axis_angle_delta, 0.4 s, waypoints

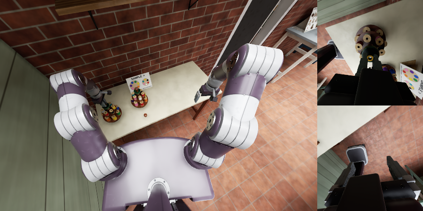R 386 -339 1132, 0 0 -100, 0 -100 0, 94. L 495 370 1004, 1 1 -100, 99 -12 1, 18. Base. Camera 10 -6 1741, 51 -5 -86, -10 -100 0

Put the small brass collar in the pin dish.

right position: 0.0 0.0 0.0; rotation: 0.19 -0.98 -0.02 0.1
left position: 0.0 0.0 -0.6; rotation: -0.20 0.76 -0.62 0.4; gripper: 0.9
base: 0.0 0.0 0.0
